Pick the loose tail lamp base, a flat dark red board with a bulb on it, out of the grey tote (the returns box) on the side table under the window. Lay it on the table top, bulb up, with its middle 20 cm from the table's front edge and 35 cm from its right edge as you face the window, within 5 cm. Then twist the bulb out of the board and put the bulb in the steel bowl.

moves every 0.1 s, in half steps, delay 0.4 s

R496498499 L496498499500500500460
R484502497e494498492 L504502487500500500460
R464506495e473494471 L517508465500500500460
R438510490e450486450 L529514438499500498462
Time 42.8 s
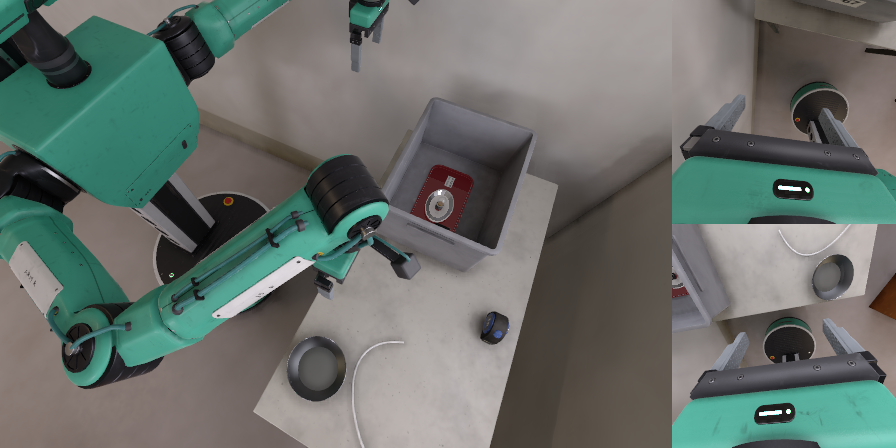C565 R501628293500600500452500412110e422612262 L519632430500600500452500412110e478617503

R418514488e431474438 L539518418499500496500
R405516488e417462435 L547522407497500495500
R399518488e410456439 L550524404497500495500
R399518488e407450449 L551524407496500493500
R399518488e409464454 L551524407496500493500
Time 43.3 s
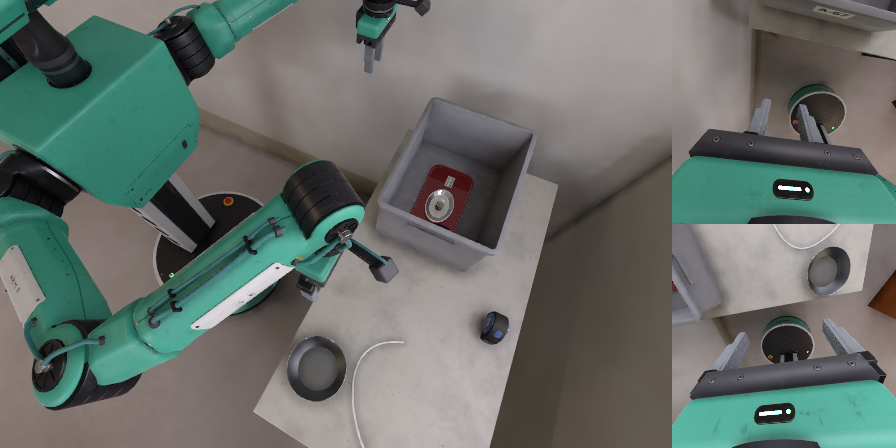C565 R490630291500600500452500412110e412608252 L526635419501600500452500412040e485615495

R399518488e417490456 L549524406496500493500
R401520489 L550522404496500493500
R402520487 L550524402496500493500
R399520488 L552524403496500493500
R397520488 L552526403498500493500
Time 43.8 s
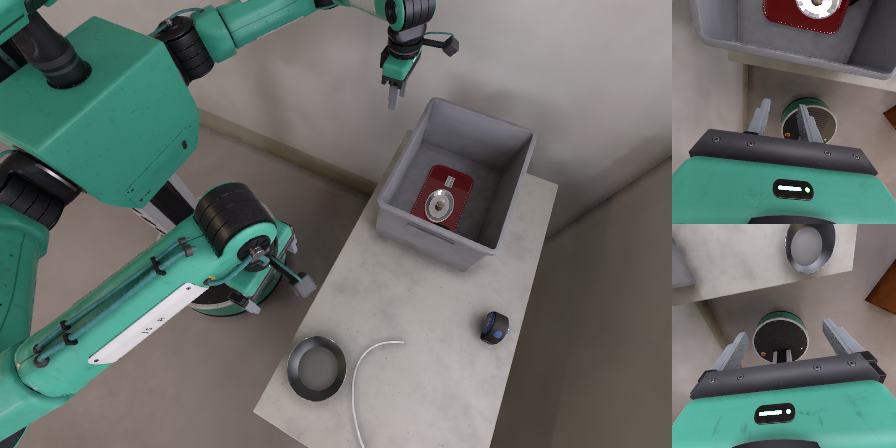C565 R465636289500600500452500412110e389599239 L539642394505600497452500412040e496614476

R397520488 L552526403496500493500e521500404
R399520488e413518476 L549532406496500493500
R403518490 L547536412496500493500
R413516491 L546546416496500493500
R425514492 L547558420
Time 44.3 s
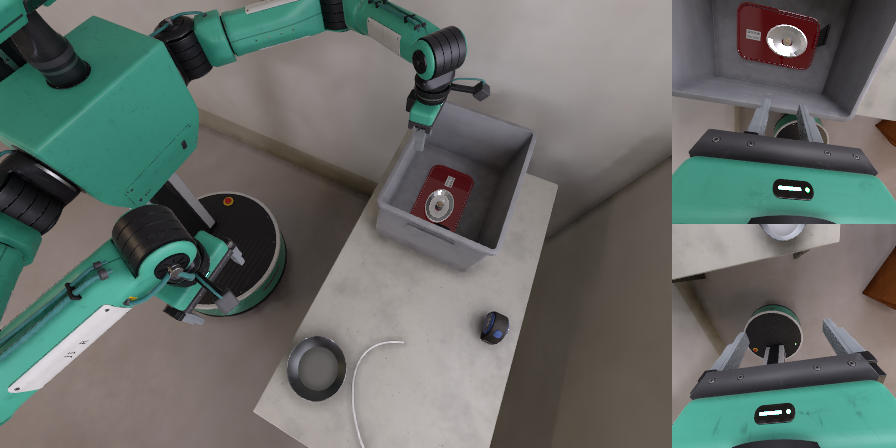C565 R439642285500600500452500412110e367605230 L553649368510599494452500412040e504615452

R447510495 L542568429497500495500
R463506497 L534580441
R479502500 L525582459
L516576475
R497498503 L507560490
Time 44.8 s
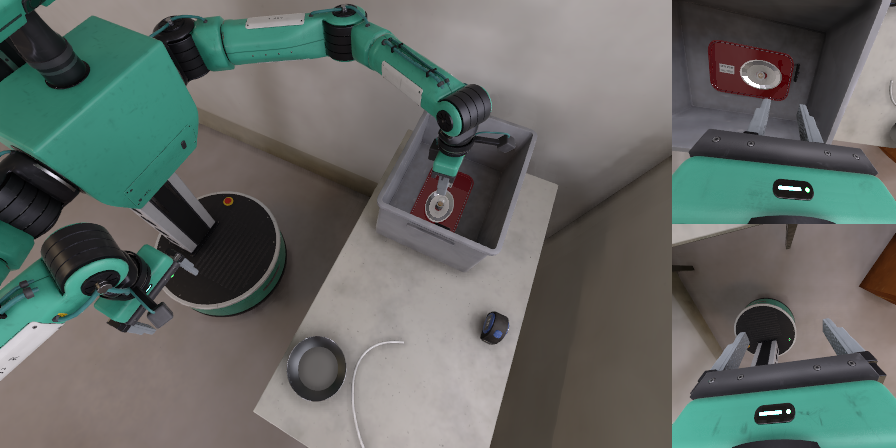C565 R419646283500600500452500412110e348609226 L565663346514599492452500412040e506620428

L502542499
L499522502
L498508501
hold
L499498502
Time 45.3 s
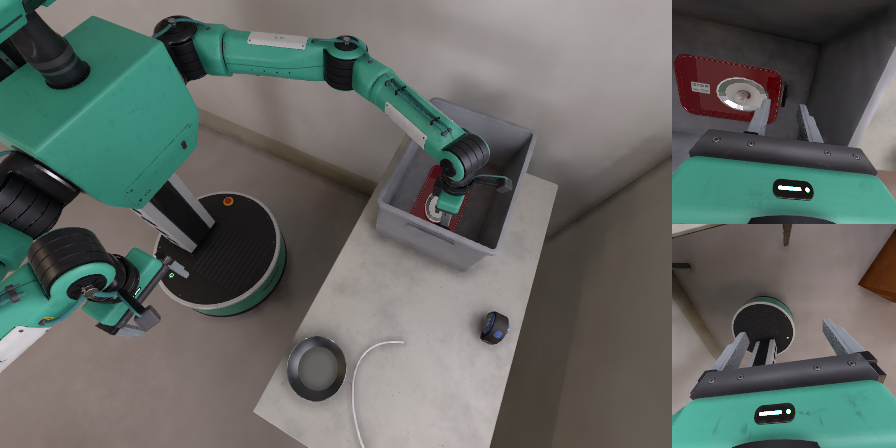C565 R416647283500600500452500412110e345610226 L569681339515599492452500412040e505629420

hold
hold
hold
R499496504 L497496503
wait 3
L499528502e498512491
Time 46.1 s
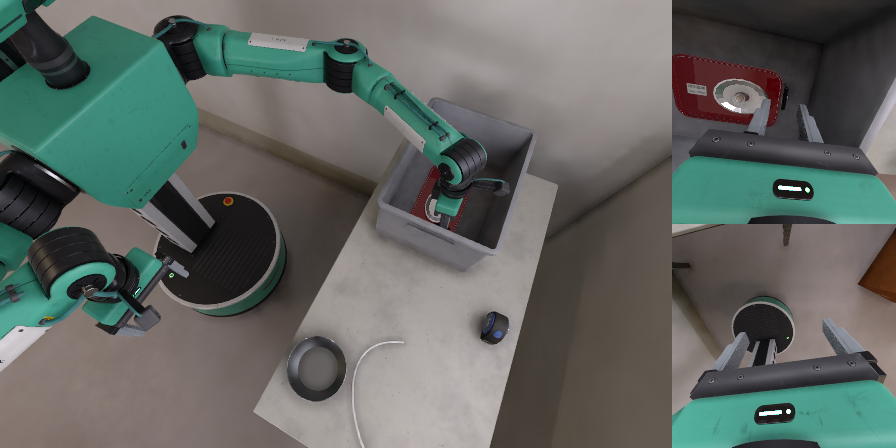C565 R416647283500600500452500412110e345610226 L569682339515599492452500412040e505630420

L498560501e499526489
L498582501e498538487
L499578502
L499560502
R497498503 L499540504
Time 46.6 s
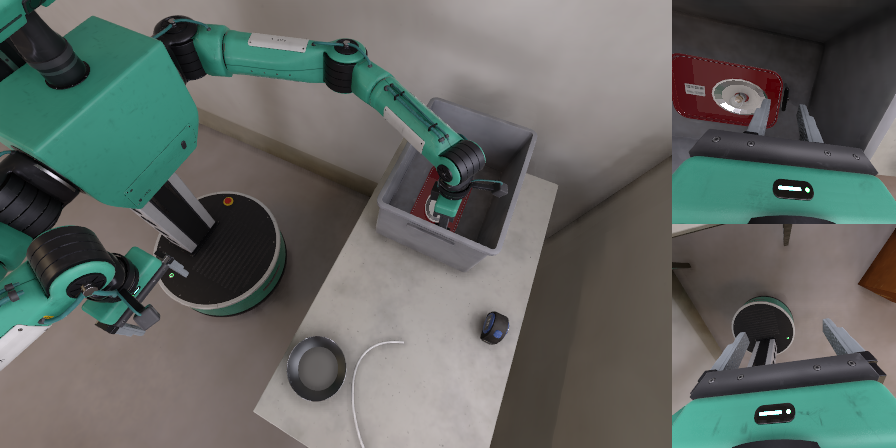C565 R416646283500600500452500412110e346610226 L569688339515599492452500412040e505632420

L499516502
hold
L499498502
hold
L498498501500500500460
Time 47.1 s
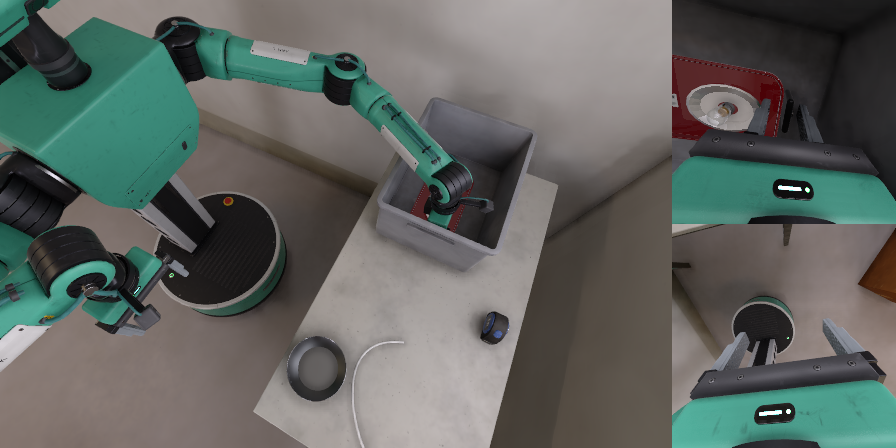C565 R416646283500600500452500412110e346610226 L569702339515599492452500412040e504639418

L498498501
hold
hold
hold
hold
L499470504
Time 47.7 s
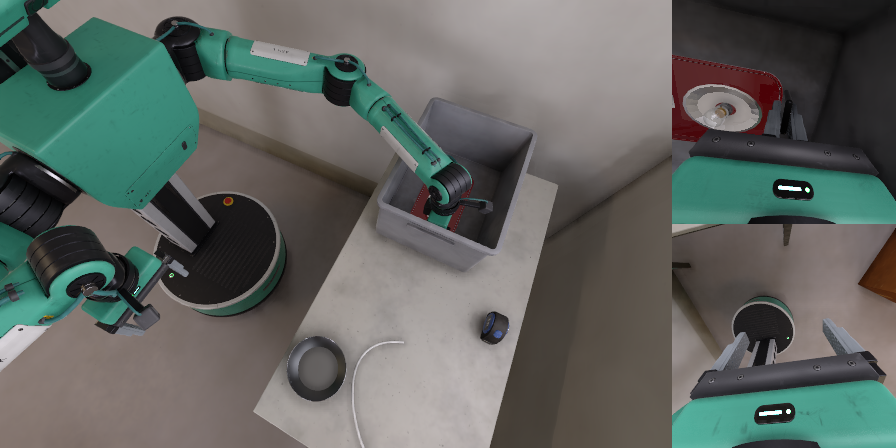C565 R416646283500600500452500412110e346610226 L569702339515599492452500412008e504639418

L500442506
L502412507
L500398506e504446495
L499390504
L498390501
L498394501
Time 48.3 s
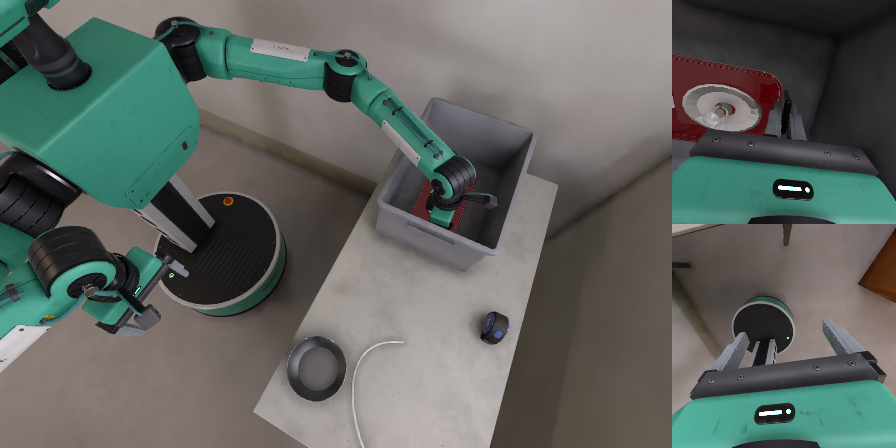C565 R416646283500600500452500412110e346610226 L570692340515599491452499412008e505635420

L498398501
L497408503
L499426504
L499448504
L499464502
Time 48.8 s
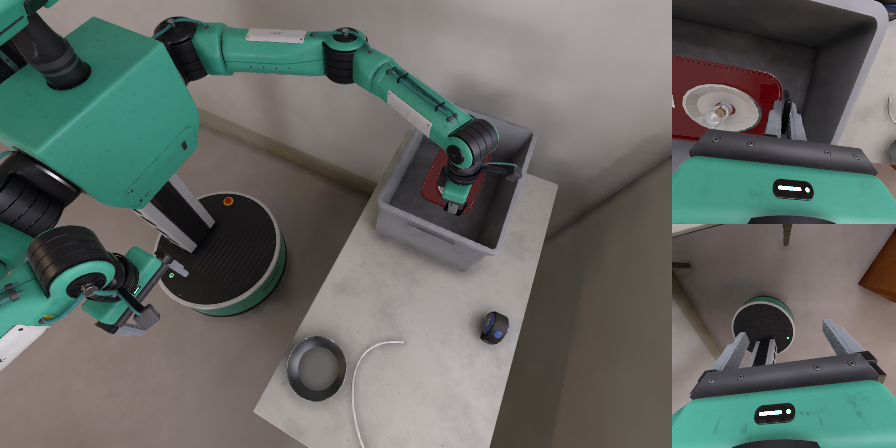C565 R416646283500600500452500412110e345610226 L570665340515599491452499412008e505621419

L499482504
Le498490491
hold
L498496501502500499500
hold
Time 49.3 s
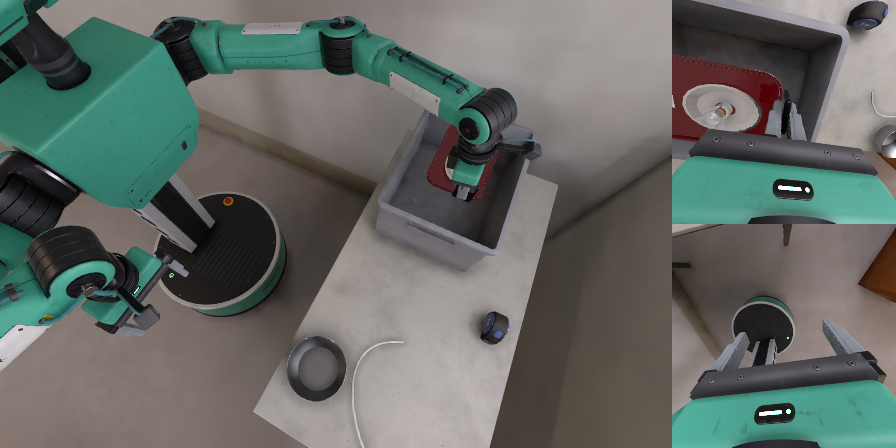C565 R416646283500600500452500412110e345610226 L570653340514599491452499412008e504615417

hold
L477496485501502498500
L455496468501506498500
L432494448502516499500
L419490436502528501500
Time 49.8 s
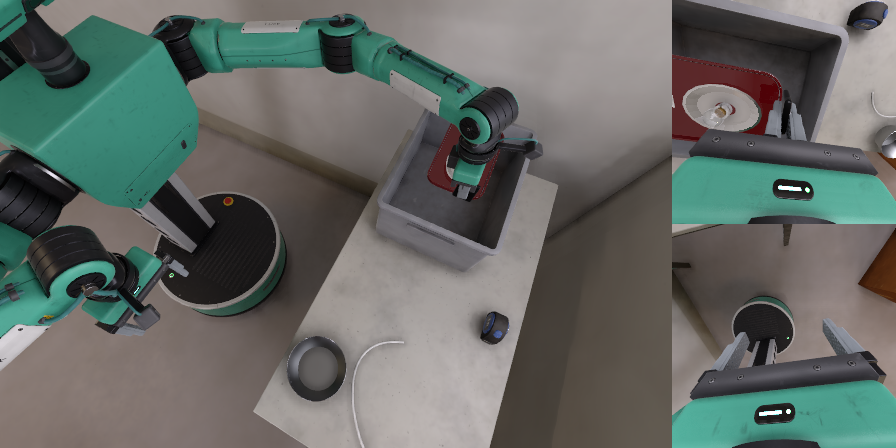C565 R416646283500600500452500412110e345610226 L570653340515599492452500412008e504614417

L411490429500536500500e494496471
L414490432500538500500e492496472
L412490432502538501500e489496461
L414490432502538501500e487498459
L414492432500540500500e487500452
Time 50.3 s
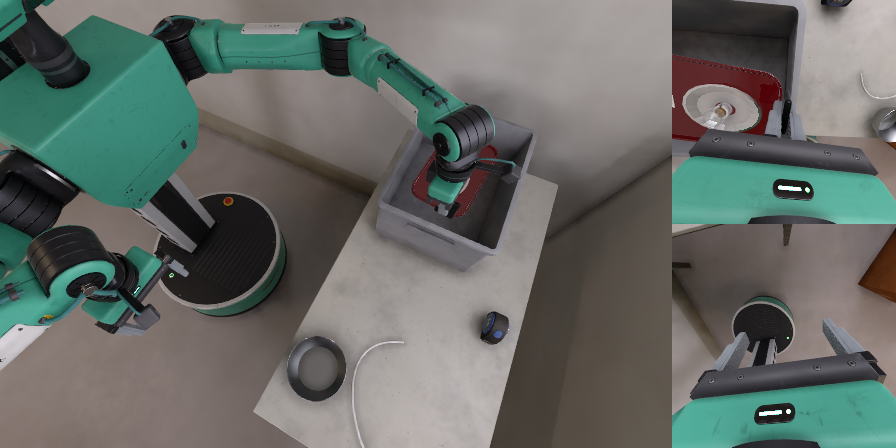C565 R416646283500600500452500412110e345610226 L553652326514598489437500422008e503614415

L416490433500540500500e485500447
L414490432500538500500e482498442
L414490432500538500500e479498444
L413502434501538498500e478504441
L415514435501540498500e476510441
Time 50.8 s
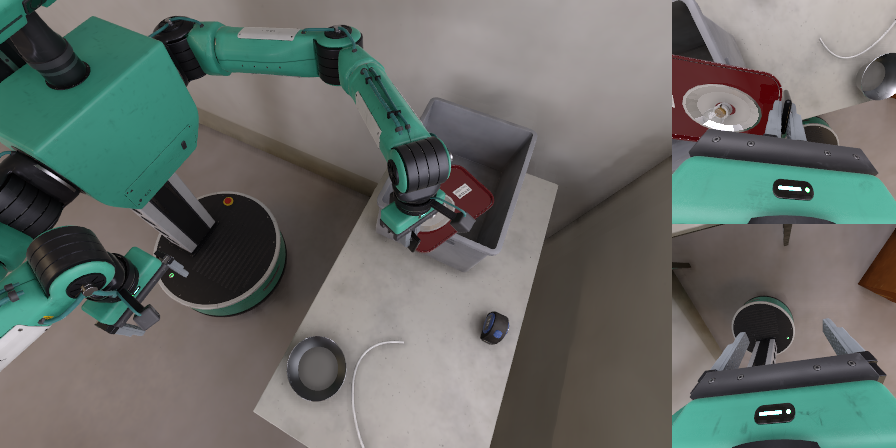C565 R416646283500600500452500412110e345610226 L530650308508599485414500450008e501614404

L426538442501540498500e479524452
L439560454500538500500e484536457
L457586470500534500500e490550476
L477600485500530500500e495558488
L492608498501520498500e498560493
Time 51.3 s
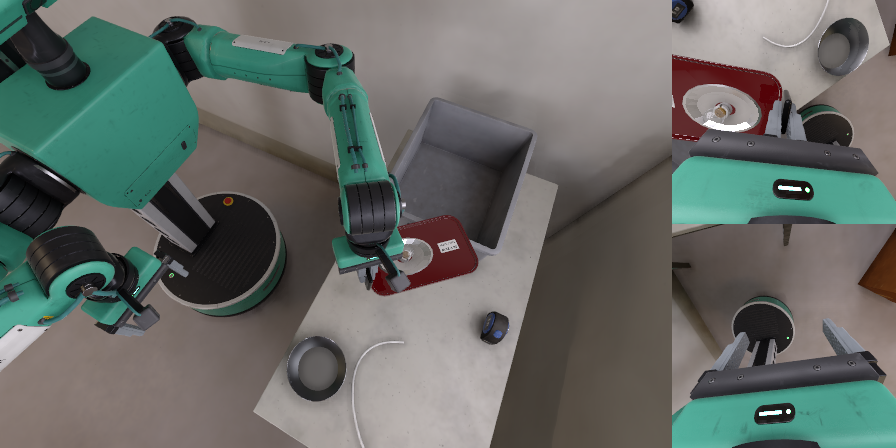C565 R416646283500600500452500412110e346610226 L508653290503599483401500483008e495615391

L497612503501510498500e498564499
L499610504e497560503
L499606504e494556498
L499590504e493548496
L498568501e491538495
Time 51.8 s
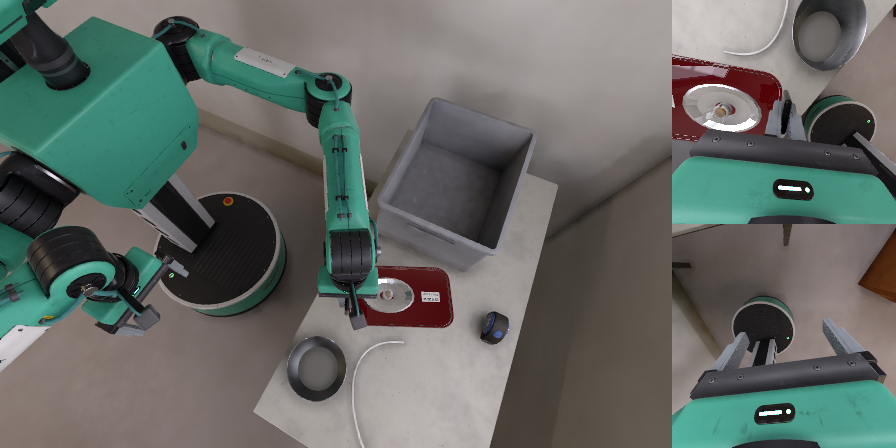C565 R416646283500600500452500412110e346610226 L502680285499599484400500506008e494630388

L499546502e493524496
L499526504
L499512504
hold
hold
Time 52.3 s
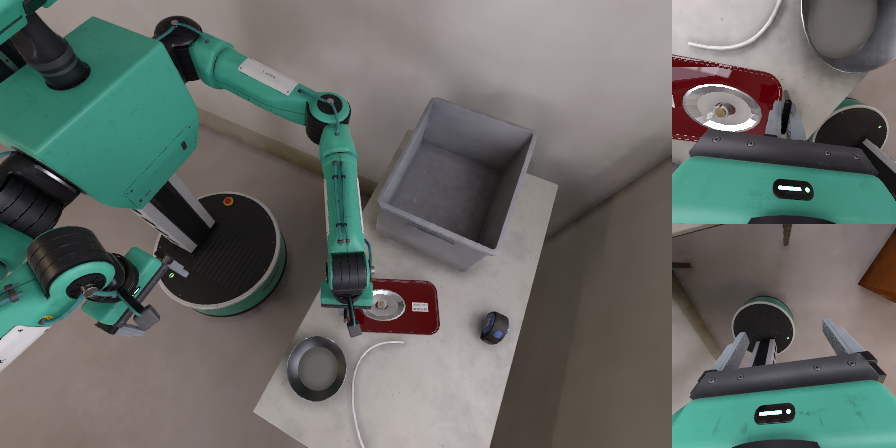C565 R416646283500600500452500412110e346610226 L502702285499599483400500506008e493641388

hold
L499498502
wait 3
L499496502
hold
hold
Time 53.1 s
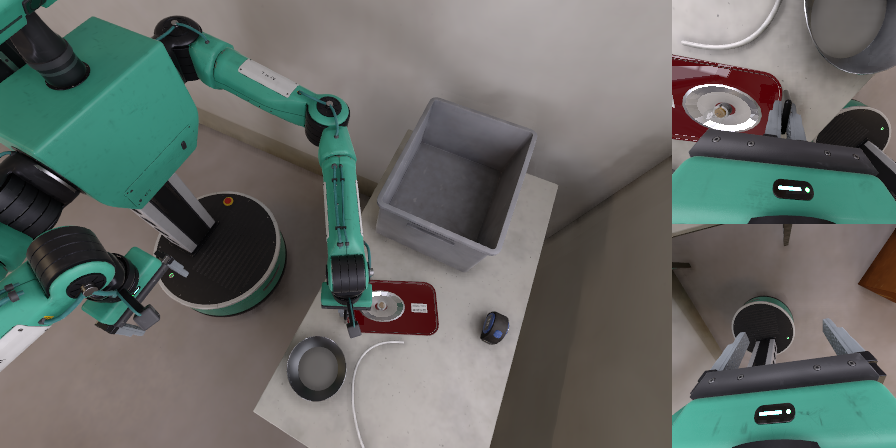C565 R416646283500600500452500412110e346610226 L502703285499599483400500506008e493642388

hold
hold
L499498504500500500532
hold
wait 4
L499482502
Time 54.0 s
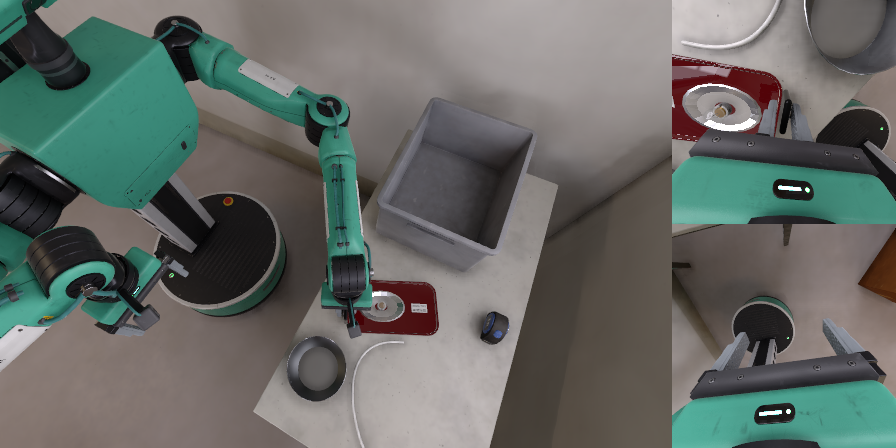C565 R416646283500600500452500412110e346610226 L502703285499599483400500506040e493642387

L499456504502500499500
L508432507509500498500
L524418511515500500500
L550432515516500501500
L580464518517500499500
L592496519515500498500
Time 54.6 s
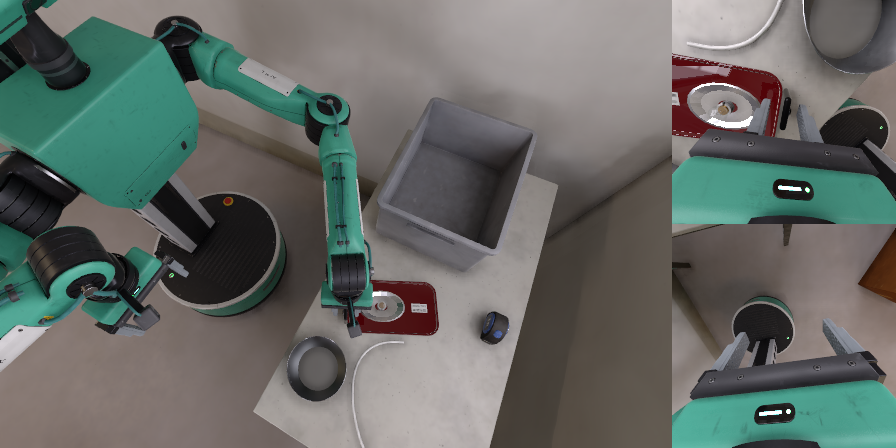C565 R416646283500600500452500412110e346610226 L502698286499599485400500506040e493638386

L583514517511500499500
L555522512
L527524508
L508520507
L501510504501500498500
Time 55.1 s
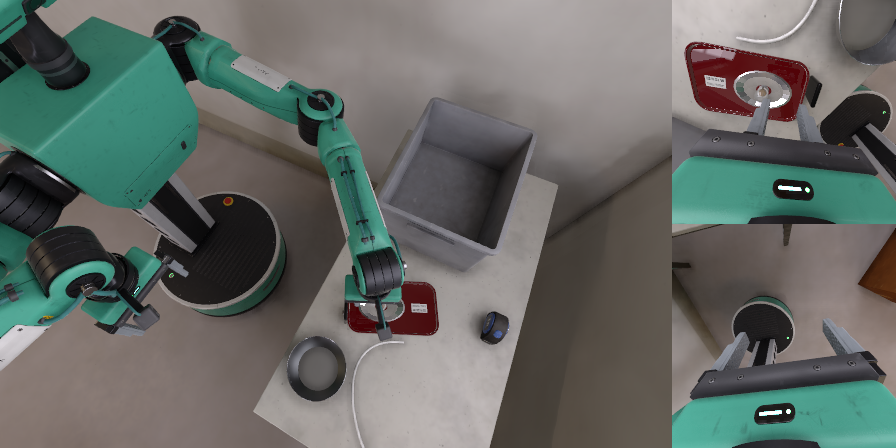C565 R416646283500600500452500412110e346610226 L520688289499600499400499506040e488632377

hold
hold
hold
L499520504
L499540504
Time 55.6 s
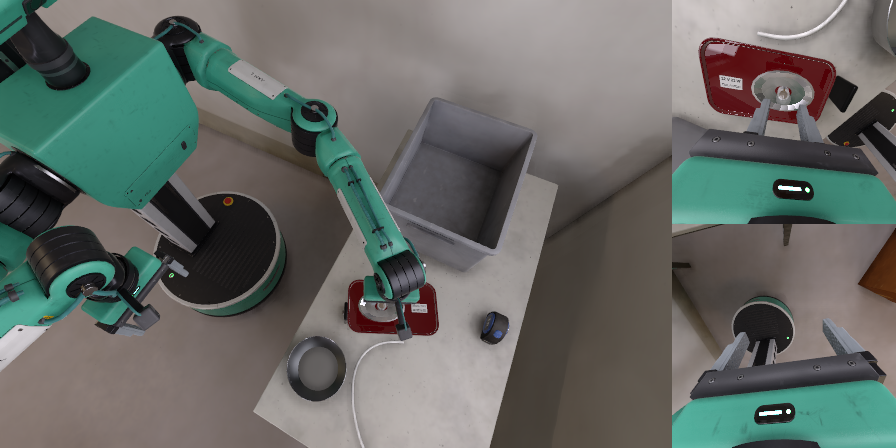C565 R416646283500600500452500412110e346610226 L525692290500600501400500506040e486634375

L498546501
L498532501e488512486
L497516503
hold
hold
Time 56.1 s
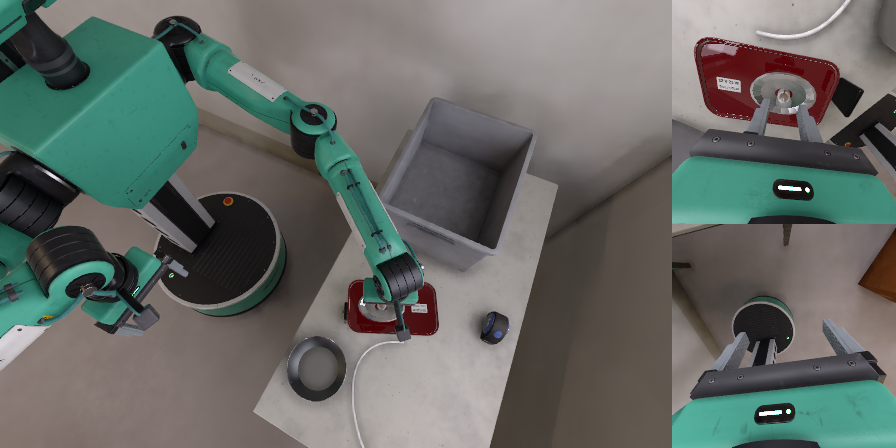C565 R416646283500600500452500412110e346610226 L525698290500600501400500506040e485637374

hold
L499498504500500500478
hold
hold
hold
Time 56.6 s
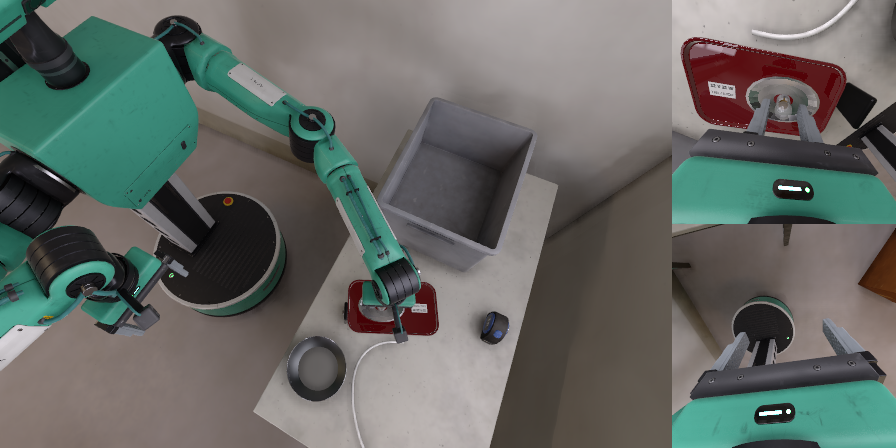C565 R416646283500600500452500412110e346610226 L525701290500600501400500506040e485637374

hold
L499496504498500499495
hold
hold
L498498501
hold
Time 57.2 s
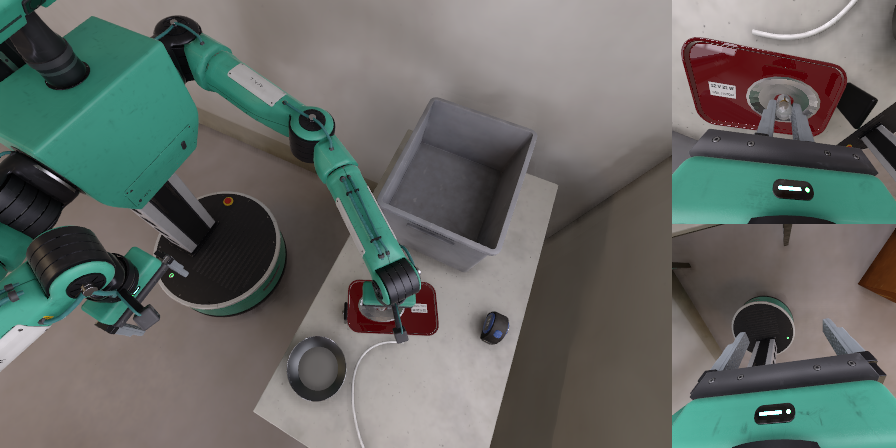C565 R416646283500600500452500412110e346610226 L525701290500600500400500506023e485637374

hold
hold
L499498504500490500500
L499500504500474500500
L497502503500444500500
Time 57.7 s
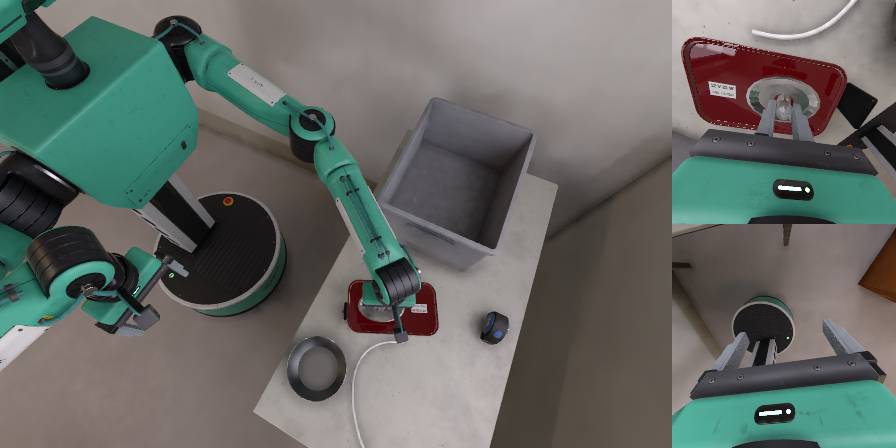C565 R416646283500600500452500412110e346610226 L525701290500600500400500506023e485637373

L497502503498414499500
L497502503500398500500
L499502504500396500500e493500494
L499502504500396500500
L499502504500396500500
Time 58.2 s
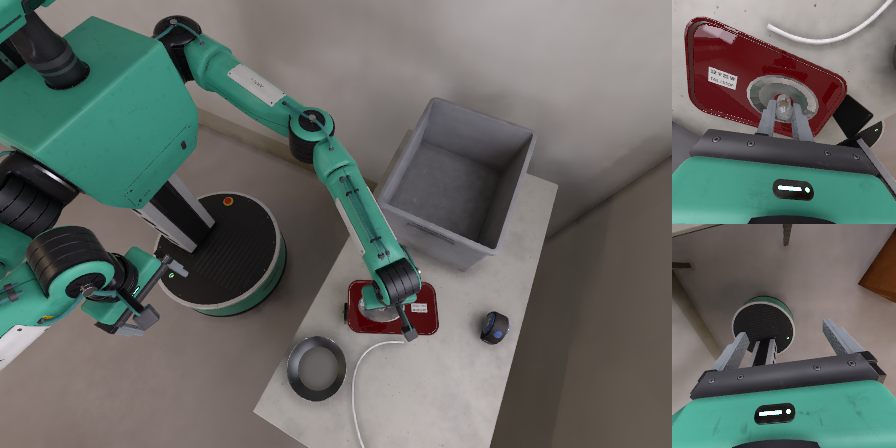C565 R416646283500600500452500412110e346610226 L525701289500600500405500469023e485638373

L499502504500392500500
L499502504500398500500
L499500504500426500500
L497498503500458500500e495498494
L497492503500482500500
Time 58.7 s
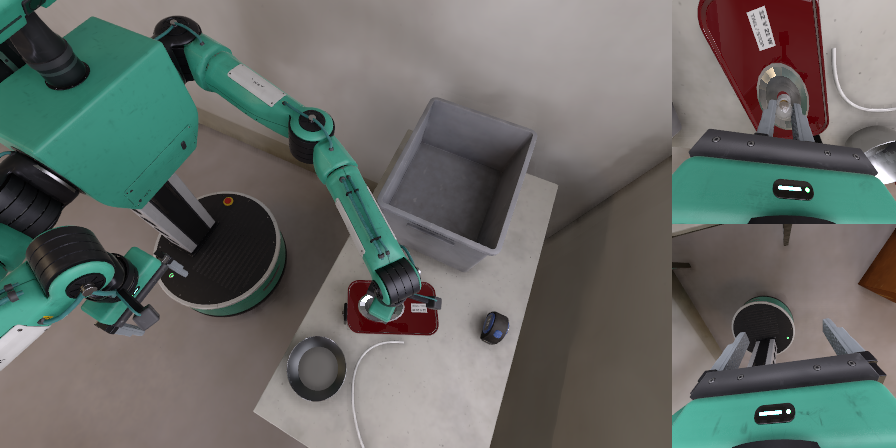C565 R416646283500600500452500412110e346610226 L526701289500600500469500405023e484638373

L498486506
L499474504
L499464504
L497462503
L499466504
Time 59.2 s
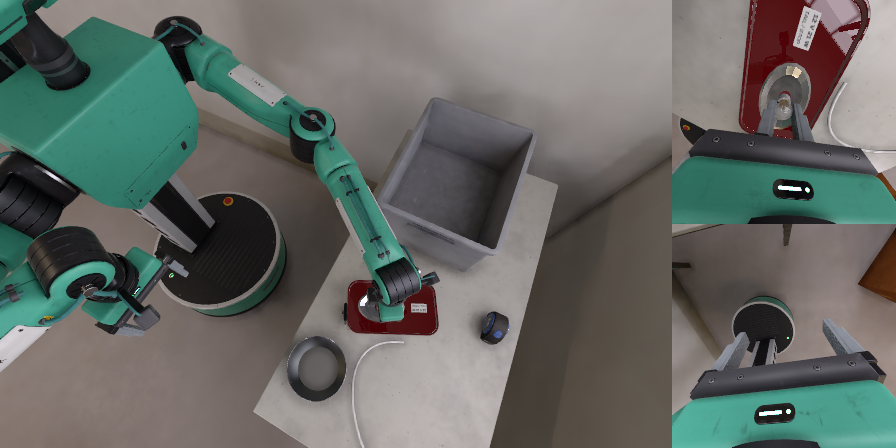C565 R416646283500600500452500412110e346610226 L526700290499600500506500400023e485638374

L499480504
hold
L497498503
hold
L497492503
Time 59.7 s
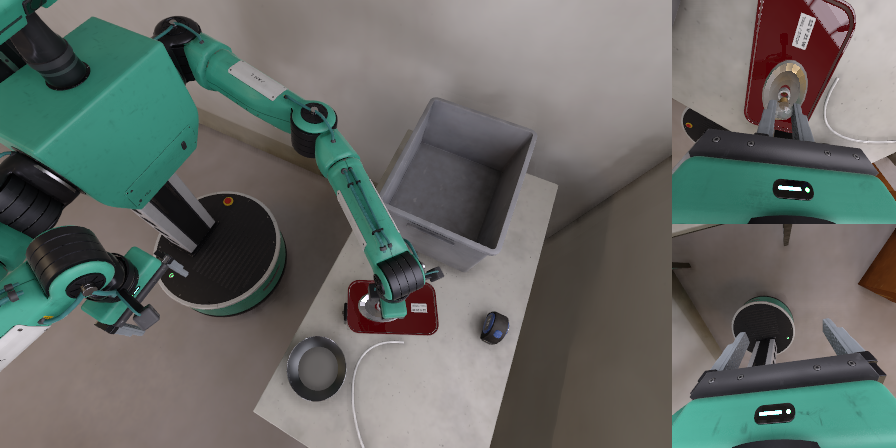C565 R416646283500600500452500412110e346610226 L526693290499600500506500400023e486634375

L494470500499500498500
L486448492497500497500
L462438472492500498500e497468491
L435446451489500497500e492472485
L417464437487500494500
L408486431485500493500
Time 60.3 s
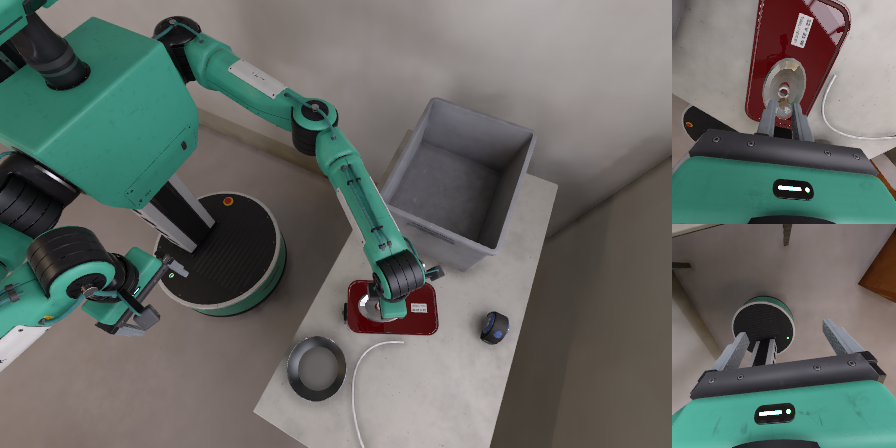C565 R416646283500600500452500412110e346610226 L525687288501600499506499400023e487632375

L409496429485500493500
L409498429485500495500
L409502429485500495500e464506460
L414514432485500493500e462508459
L430546448e460526461
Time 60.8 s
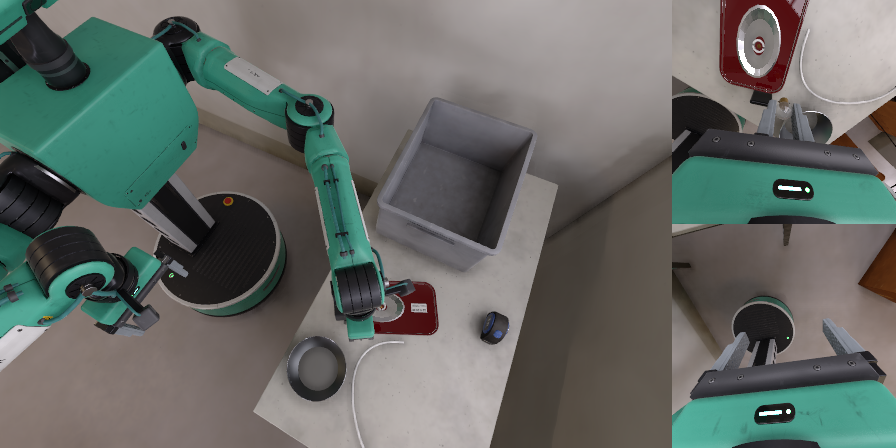C565 R416646283500600500452500412110e346610226 L505680272506599488506488401023e483628371

L452578465494500498500e465546471
L478584483e476544482
L492574498e485542493
L501550504e489534495
L501530504e491520495
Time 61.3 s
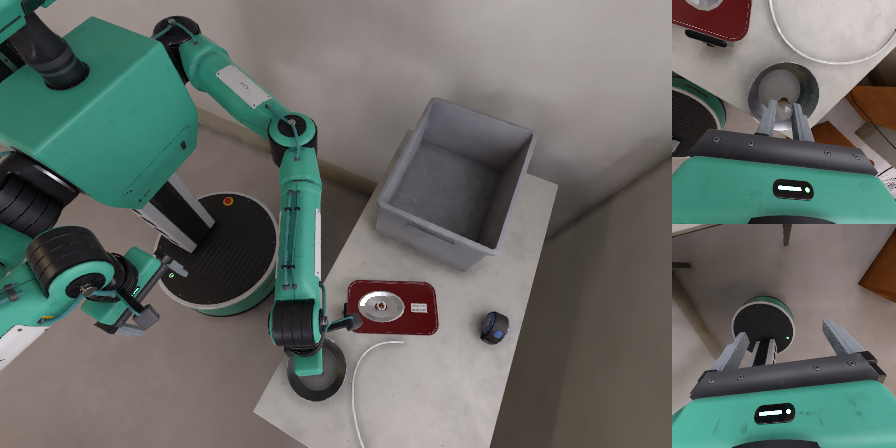C565 R416646283500600500452500412110e346610226 L485689256509597479505478403023e474633362

L499512504
hold
L499498502
L499498502
hold
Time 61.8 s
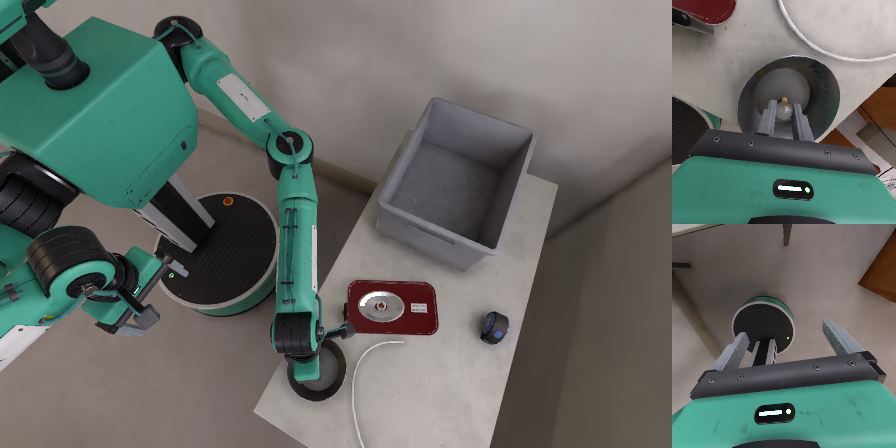C565 R416646283500600500452500412110e346610226 L484702256509597478505478403023e473640361

L499498504500502500517
L499498504
L499498504500500500500
hold
L499492504
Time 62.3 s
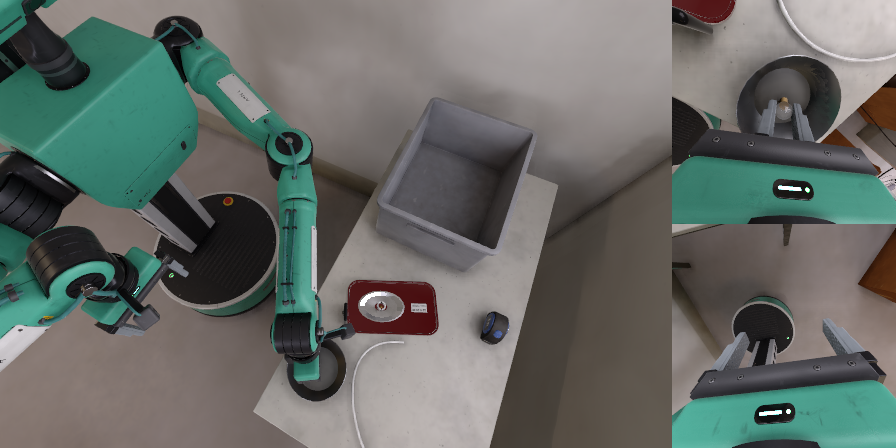C565 R416646283500600500452500412110e346610226 L484702255509597478505478403024e473640361

L495468509
L493440517
L490416526
L488406534e531454528
L486404546e537450536
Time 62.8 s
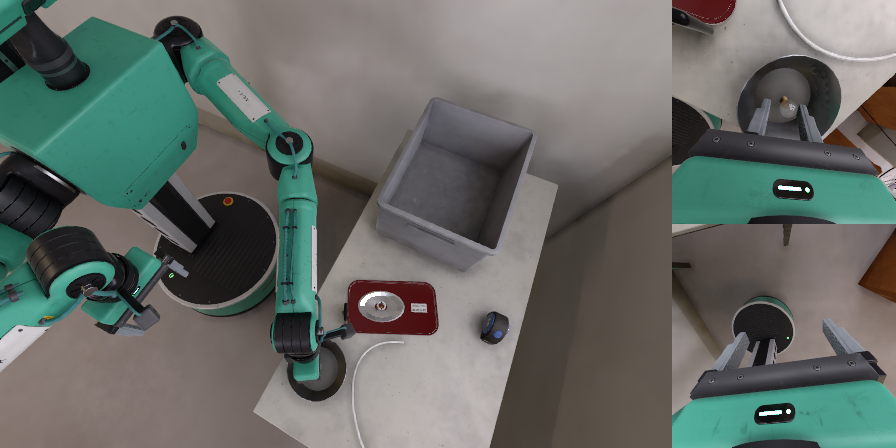C565 R416646283500600500452500412110e346610226 L484700256509597478505478403040e474639362

L484412554e540454541
L484426554
L485440550
L488458538
L493472525
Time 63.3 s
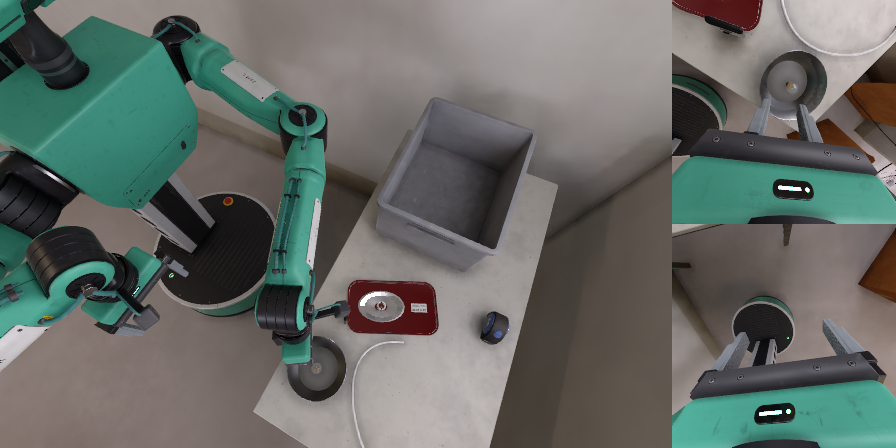C565 R416646283500600500452500412110e346610226 L481677265510597478505477403040e483627371

L496486513
hold
hold
hold
hold
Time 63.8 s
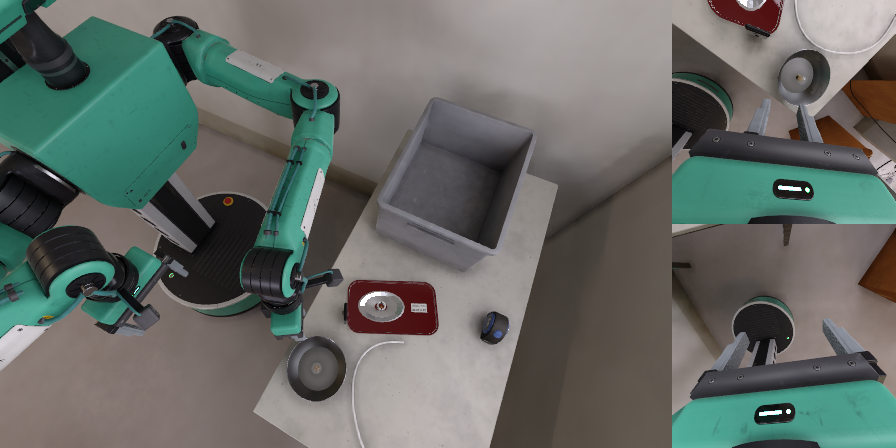C565 R416646283500600500452500412110e346610226 L479667273509597478505477403040e488623377

hold
hold
hold
hold
hold
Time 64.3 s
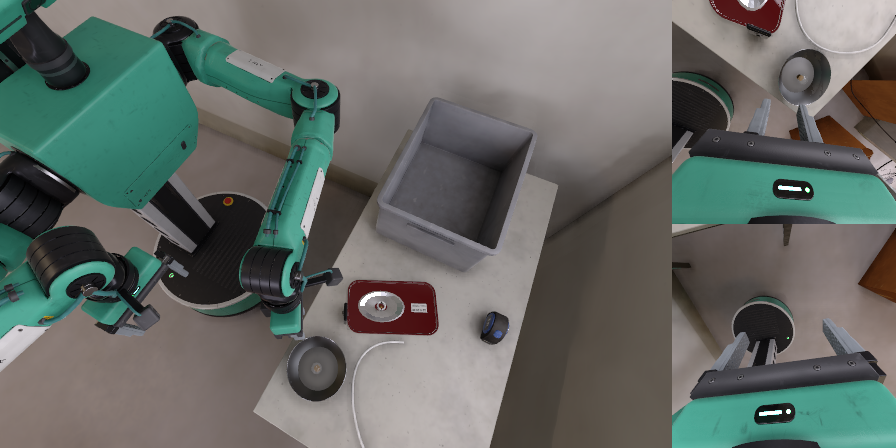C565 R416646283500600500452500412110e346610226 L479667273509597478505478403040e488623377

hold
hold
hold
hold
hold
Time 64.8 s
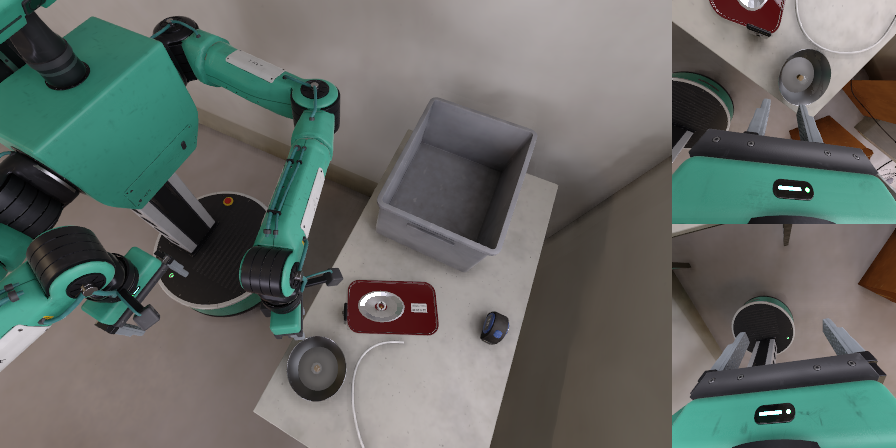C565 R416646283500600500452500412110e346610226 L479668273509597478505478403040e488623377

done
